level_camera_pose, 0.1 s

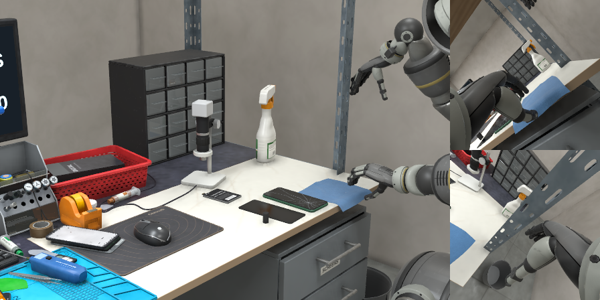R 396 361 1678, 0 100 0, -74 0 68, 81, tips 13 -10 103, 18 89 104, 3 90 105, -11 90 102, -24 88 86. L 349 564 1482, -48 76 43, 57 65 -51, 37, tips 13 -14 105, 17 -63 105, 4 -64 106, -10 -64 102, -23 -66 92. Camera 1344, 0 30 95, 100 0 0
R599590669500600500426500568081t500500500i500500500m500500500r500500500l500500500 L587641621452576543557565449037t500500500i500500500m500500500r500500500l500500500

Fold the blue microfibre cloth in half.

L589643619443564551548577457032t500497500i500501500m500501500r500501500l500502500
